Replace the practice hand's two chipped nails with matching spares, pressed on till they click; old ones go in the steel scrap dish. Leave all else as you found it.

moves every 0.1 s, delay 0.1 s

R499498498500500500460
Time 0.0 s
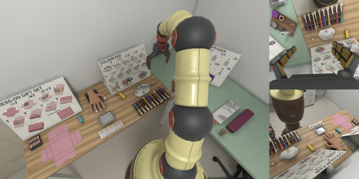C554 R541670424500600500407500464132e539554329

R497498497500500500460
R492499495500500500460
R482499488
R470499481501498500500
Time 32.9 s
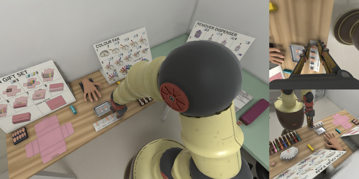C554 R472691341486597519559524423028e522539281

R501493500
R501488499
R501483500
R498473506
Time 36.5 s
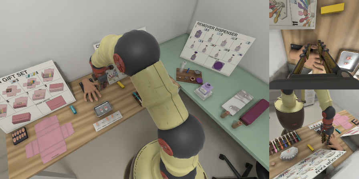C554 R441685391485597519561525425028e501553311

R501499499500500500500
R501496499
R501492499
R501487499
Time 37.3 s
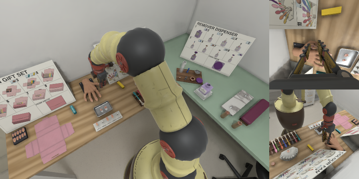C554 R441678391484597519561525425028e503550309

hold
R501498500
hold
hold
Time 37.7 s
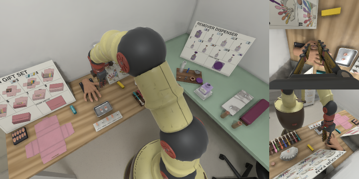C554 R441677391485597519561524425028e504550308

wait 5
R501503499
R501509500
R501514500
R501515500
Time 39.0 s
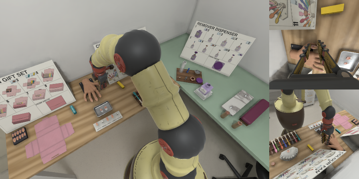C554 R441685391485597519561524425028e501553311

hold
hold
R501499500500500500515
R501499500500500500507
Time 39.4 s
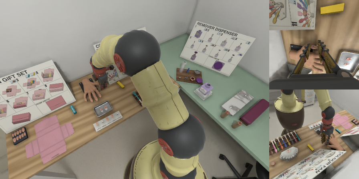C554 R441686391484597519561525425028e501553311

hold
hold
hold
hold
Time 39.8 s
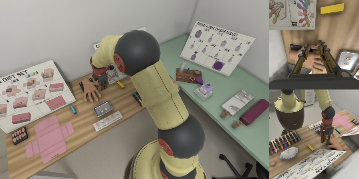C554 R441686391485597519561525425034e501553311

R501498499
R501495499
R501492499
R502489498
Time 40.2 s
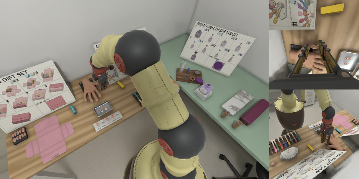C554 R441685391485597519561525425035e501553311

R504488496
R506493494
R506500493
R504505495
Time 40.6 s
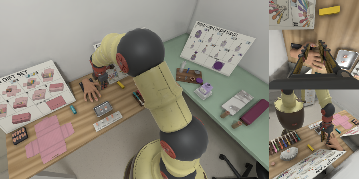C554 R443682389484597519561525425035e503551309

R502506498
R502506499
R502504499
R502502499
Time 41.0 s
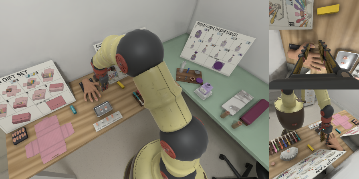C554 R443685389484597519561525425035e503552309

hold
hold
R502496499
R502488498
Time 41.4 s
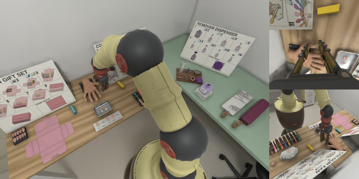C554 R443685389484597519561525425035e503552310

R505472495
R509458489500500500540
R517454477500500500540
R523459468500500500540
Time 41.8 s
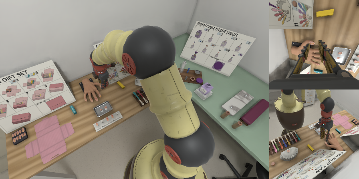C554 R446673385484597519561525425035e507547303

R523470470500500500540
R519481476499500499540
R512491485499500499540
R506495493499500499540
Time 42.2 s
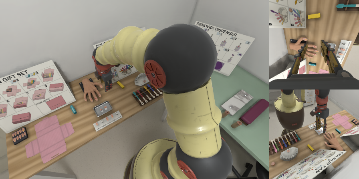C554 R454662374484597520561525425058e517538290

R503497497499499500540
R501498499499499500540
R502498499500500500540
R501498499500501500540
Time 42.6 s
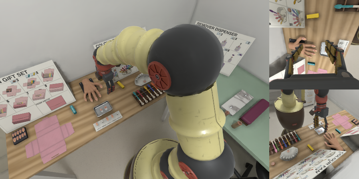C554 R455661373485597519562524425093e518538288

R501498499500500500534
hold
hold
hold
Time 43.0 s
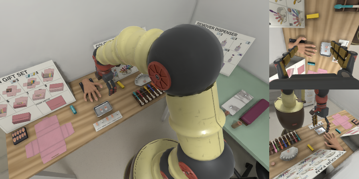C554 R455661373485597519562524425128e518538288

hold
hold
hold
hold
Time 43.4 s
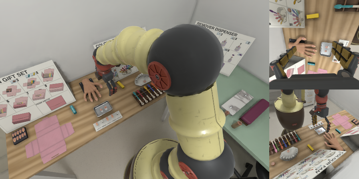C554 R455661373485597519562524425131e518538288

hold
hold
hold
hold
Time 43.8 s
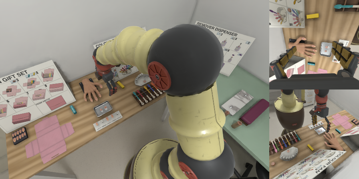C554 R455661373485597519562524425132e518538288

done
